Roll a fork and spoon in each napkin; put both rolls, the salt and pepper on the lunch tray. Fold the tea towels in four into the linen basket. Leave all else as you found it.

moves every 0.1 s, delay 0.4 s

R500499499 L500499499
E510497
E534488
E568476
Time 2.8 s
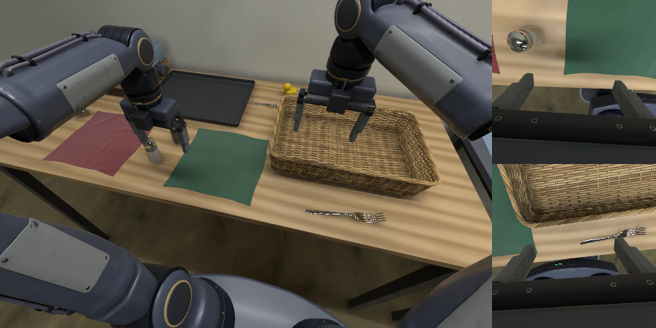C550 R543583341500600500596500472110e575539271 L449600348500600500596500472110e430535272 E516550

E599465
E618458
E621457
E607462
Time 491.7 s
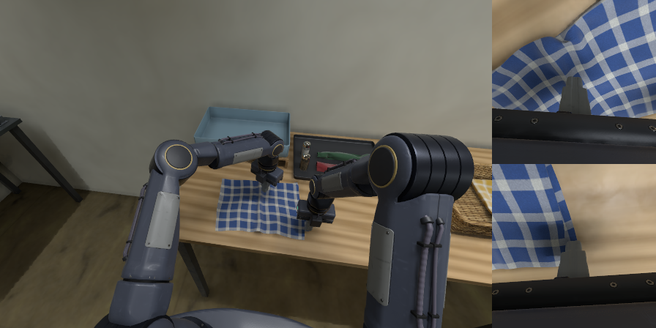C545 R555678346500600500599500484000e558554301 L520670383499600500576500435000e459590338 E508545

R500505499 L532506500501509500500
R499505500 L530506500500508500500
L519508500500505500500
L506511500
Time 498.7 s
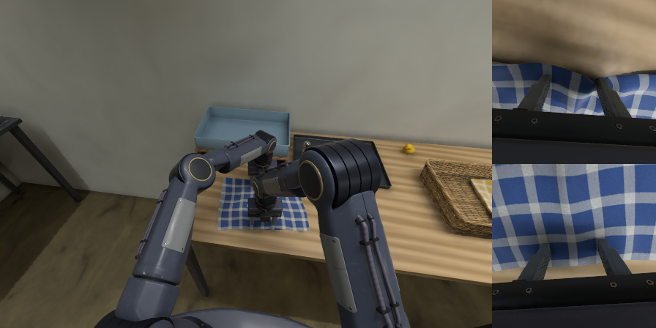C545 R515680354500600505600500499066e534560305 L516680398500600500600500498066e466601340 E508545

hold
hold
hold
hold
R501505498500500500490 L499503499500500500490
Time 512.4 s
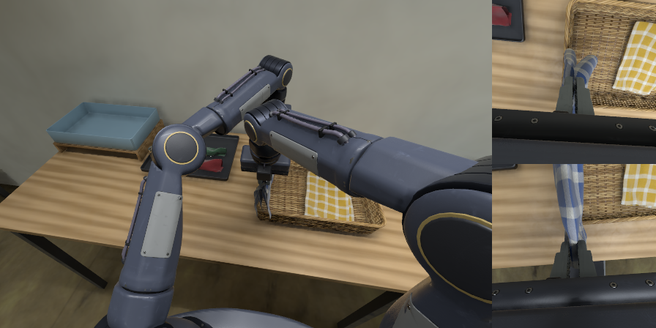C545 R512615348505597522599499486010e542535268 L519615391502600508599500486003e464571328 E508545

B502471500
B501476500
B501482500
B501488500
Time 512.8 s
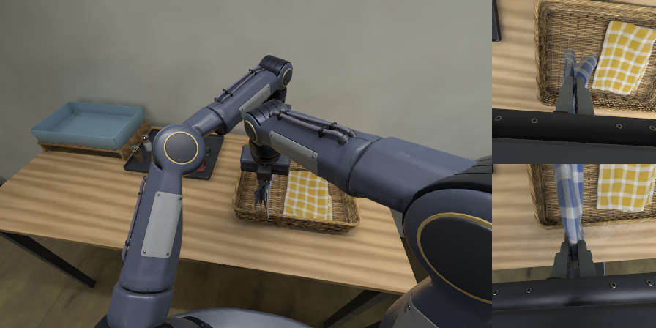C545 R512615348504597522599499486010e545535268 L519615391501600509599500486003e466571328 E508545

B501494500
hold
hold
hold
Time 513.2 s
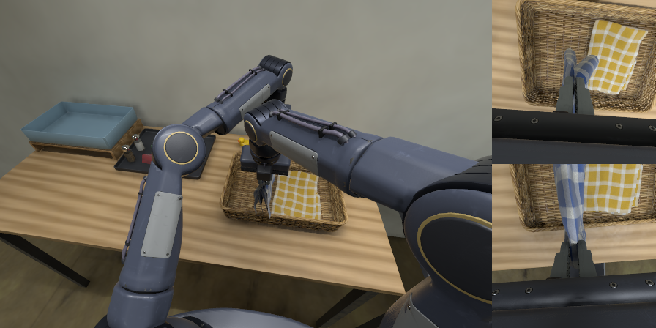C545 R512615348504597522599499486010e545535268 L519615391501600509599500486003e466571328 E508545

hold
hold
hold
hold
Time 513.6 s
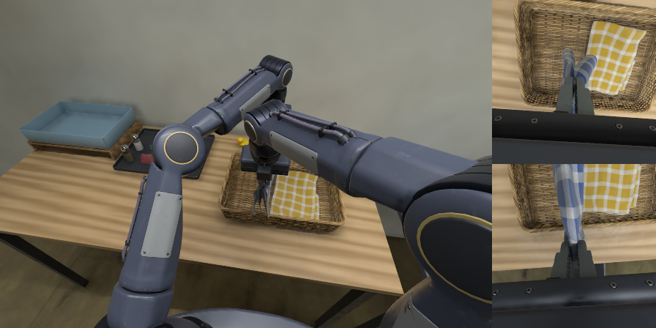C545 R512615348505597522599498486010e545535268 L519615391502600508599500486003e467571328 E508545

hold
hold
hold
hold
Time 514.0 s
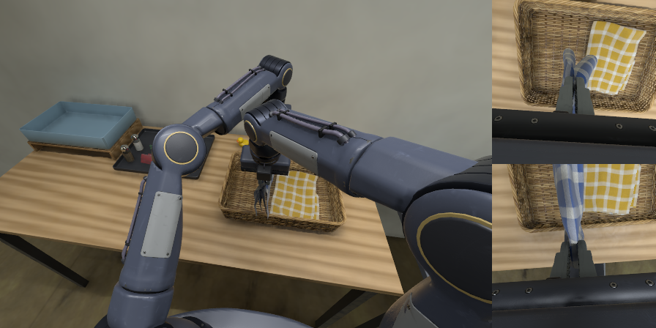C545 R512615348505597522599499486010e545535268 L519615391502600508599500486003e467571328 E508545

hold
hold
hold
hold
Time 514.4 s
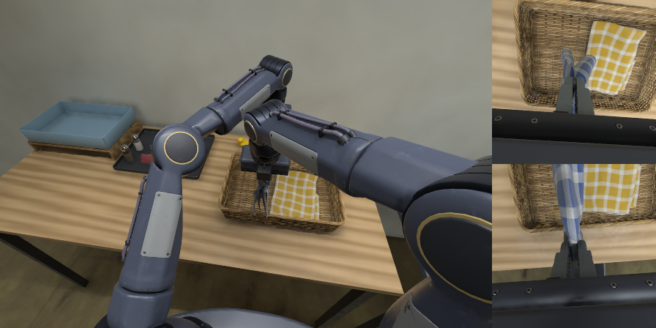C545 R512615348505597522599499486010e545535268 L519615391502600508599500486003e467571328 E508545

hold
hold
hold
hold
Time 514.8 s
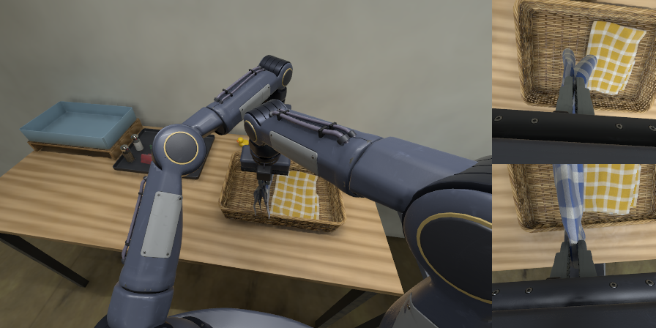C545 R512615348505597522599499486010e545535268 L519615391502600508599500486003e467571328 E508545

hold
hold
hold
hold
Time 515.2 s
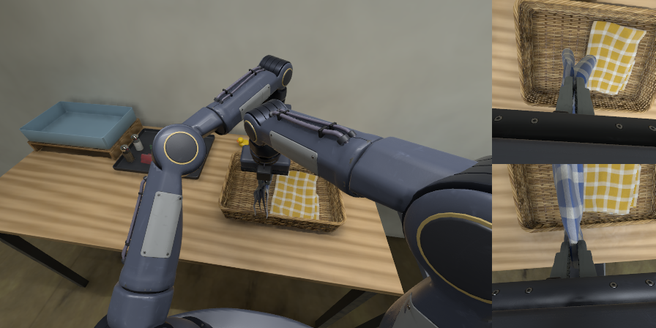C545 R512615348505597522599499486010e545535268 L519615391502600508599500486003e467571328 E508545

B508497500
B522492500
B536487499
B544484499
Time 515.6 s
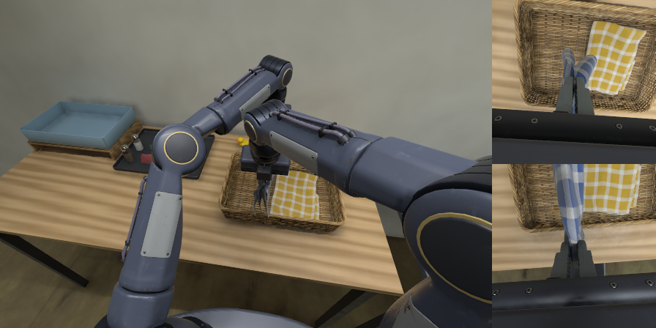C545 R512615348505597522599499486010e545535268 L519615391502600508599500486003e467571328 E508545

B545484499
B536487499
B521492499
hold
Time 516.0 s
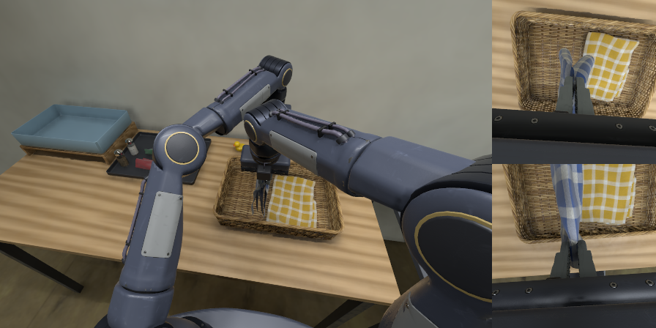C545 R512615348505597522599498486010e545536269 L519615391502600508599500485003e467571328 E508545

hold
hold
hold
hold
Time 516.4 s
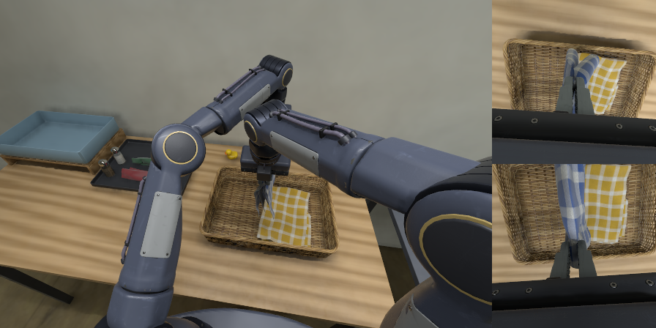C545 R512615347504598522599499486010e545535266 L519615390501600508599500486003e466570326 E508545

hold
hold
hold
hold
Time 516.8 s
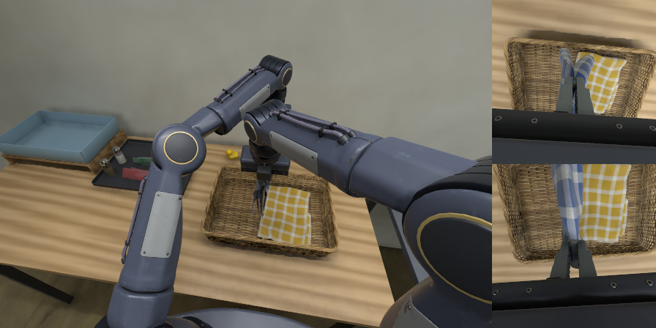C545 R512615348505597522599499486010e545535268 L519615391502600508599500486003e467571328 E508545

hold
hold
hold
hold
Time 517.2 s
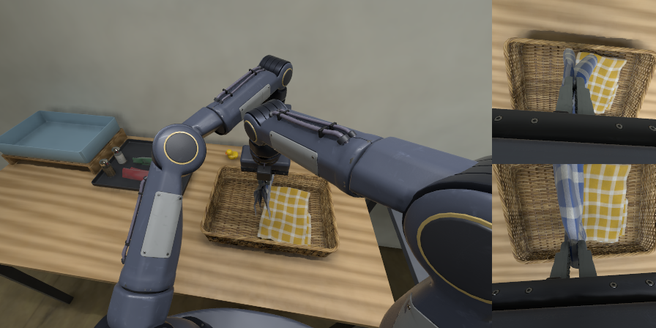C545 R512615348505597522599499486010e545535268 L519615391502600509599500486003e467571328 E508545

hold
hold
hold
hold
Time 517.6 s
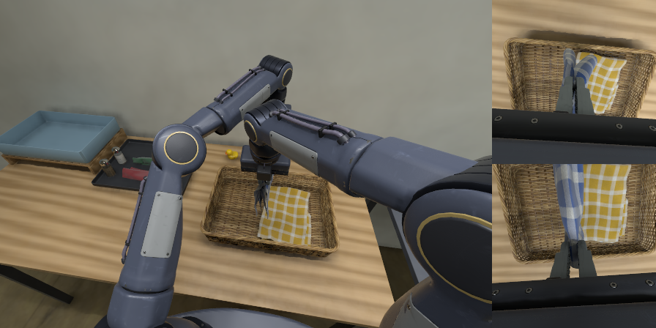C545 R512615348505597522599499486010e545535268 L519615391502600508599500486003e467571328 E508545

hold
hold
hold
hold
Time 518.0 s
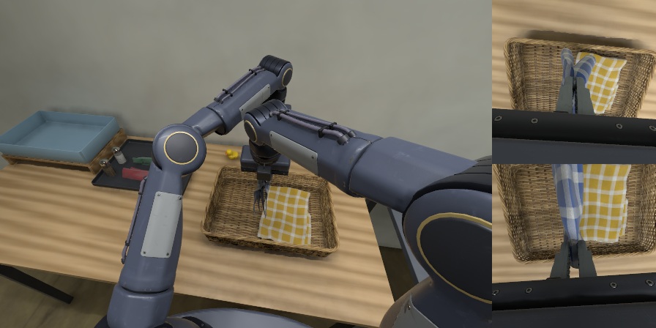C545 R512615348505597522599499486010e545535268 L519615391502600508599500486003e467571328 E508545

hold
hold
hold
hold
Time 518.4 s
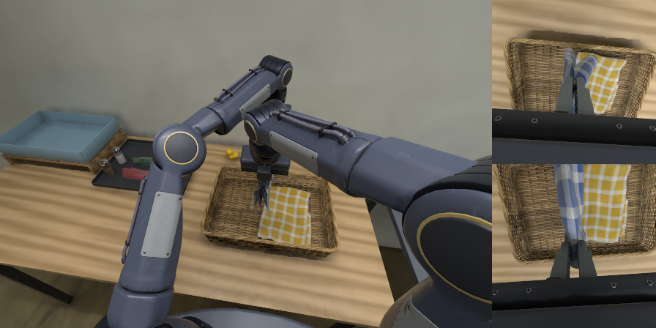C545 R512615348505597522599499486010e545535268 L519615391502600508599500486003e467571328 E508545

hold
hold
hold
hold
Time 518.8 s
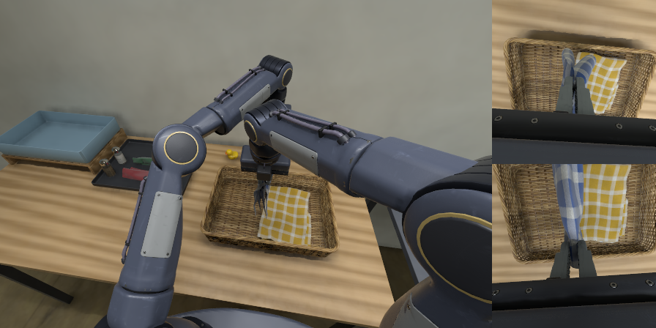C545 R512615348505597522599499486010e545535268 L519615391502600508599500486003e467571328 E508545

hold
hold
R490505499501500502500 L490506498501500502500
R481512498501500505500 L480512497501500505500
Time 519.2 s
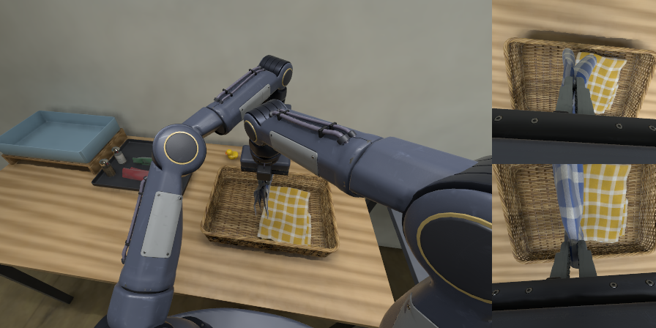C545 R512615348505597522599499486010e545535268 L519615391502600508599500486003e467571328 E508545

R476515498501500506500 L474515498501500506500
R477514498501500506500 L475514498501500506500
R477513498501499506500 L477514498501500505500
R477513498501499506500 L477514498501500505500
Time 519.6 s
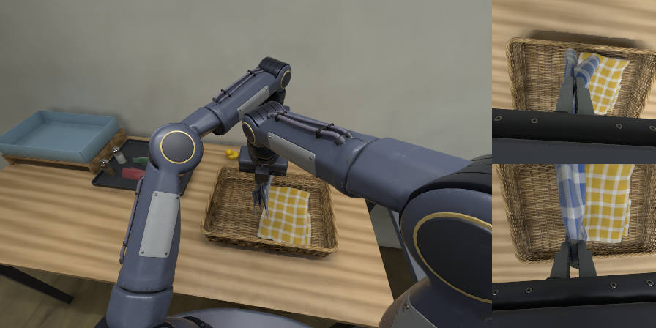C545 R510617348503597522599501486010e545536269 L516617391499600509599502486003e465570328 E508545

R477513498501500506500 L477514498501500506500
R478514498501500506500 L477514498501500506500
R478514498501500506500 L477514498501499506500
R478514498502500506500 L478514499501499506500
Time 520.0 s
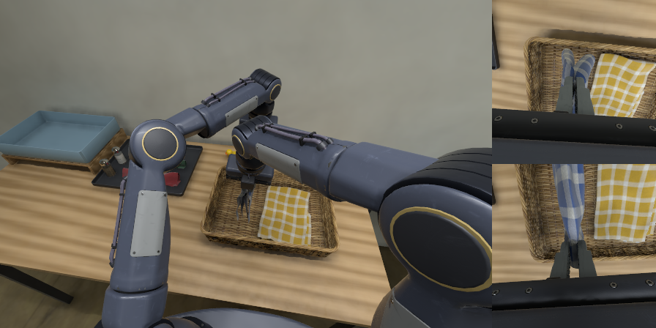C545 R498624347493597524599511487010e541537272 L505624390490599511598511486003e456567327 E508545

R481513499502500506500 L481513499501500506500e492503502
R484512500501499506500 L484513500501500506500
R486512501501500506500 L486512501501500506500
R487512501501500506500 L487512501501500506500
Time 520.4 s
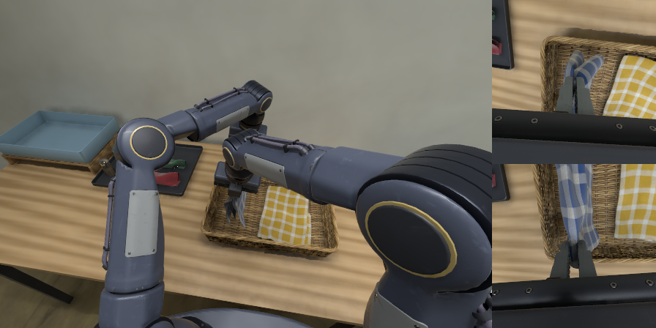C545 R489630347485596525597519486010e538539274 L495631390482598512597520487003e452566326 E508545

R487512501501500506500 L487512501501500506500
R487511501501500506500 L487511501501500506500
R487512501501500506500 L486511501501500506500
R489511501501500506500 L488510501501500506500
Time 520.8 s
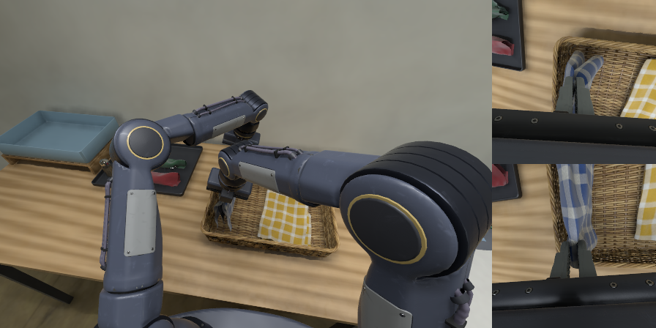C545 R482636348477594527595527487010e536541278 L488637391473595513595528487003e450568327 E508545

R498508499501500504500 L498508499501500504500
R507505497501500502500 L508505498
R512503497501500502500 L513503497501500502500
R513503497 L513502497
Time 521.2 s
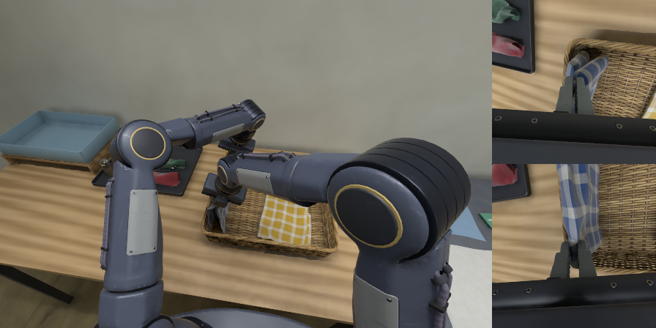C545 R477641349470591528593535487010e535542281 L483641392466593514593535488003e450568328 E508545

R513503497500500502500 L513502497500501502500
R512502496 L512503497
R513503497500500501500 L513503496500500501500
R513503497500500501500 L512503496501500501500
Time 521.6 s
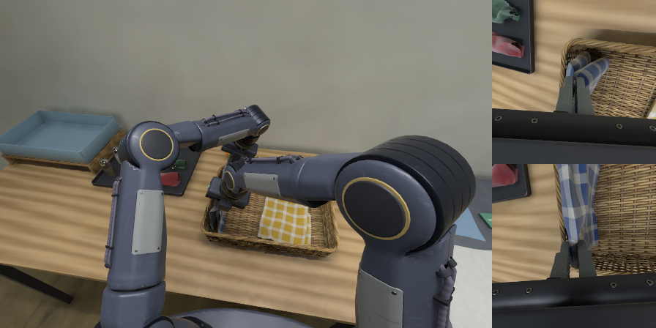C545 R480644348466590529592538488010e539542283 L486644391463592515591539488003e454570329 E508545

R513503497500500501500 L512503497501500502500
R512503497500500501500 L512503497
R512506497 L512506497500500501500
R511510497 L511510497
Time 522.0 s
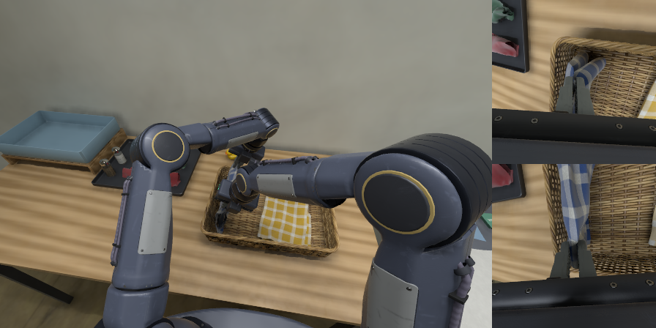C545 R485645347465589529591540488010e542542283 L491645390461591515591540488003e458571329 E508545

R510512497 L510512497
R510512498 L510512498
R510512497 L510511498e507511505
R510511497 L509510497
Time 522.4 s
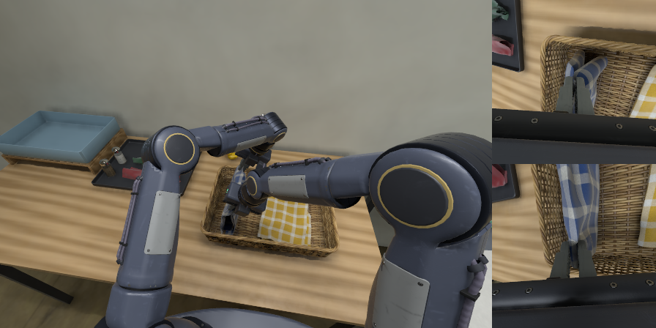C545 R491648346463589529590541488010e547542285 L497648389460590515590542488003e463574330 E508545

R507506498 L506507497
R503502498
L500499499
hold
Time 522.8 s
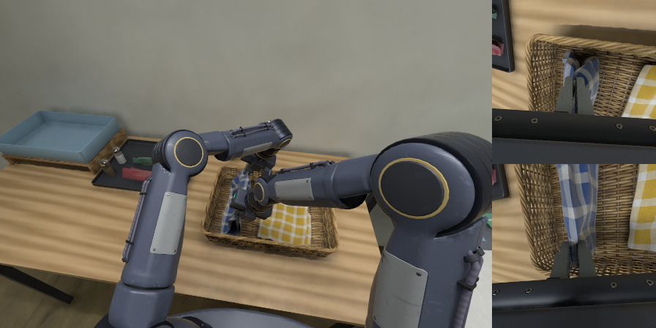C545 R495654346463589529590541488010e550544287 L501654389460590515590542488003e466578332 E508545

hold
hold
R503503499501500501500 L503503498
R506507498 L507507497500500501500
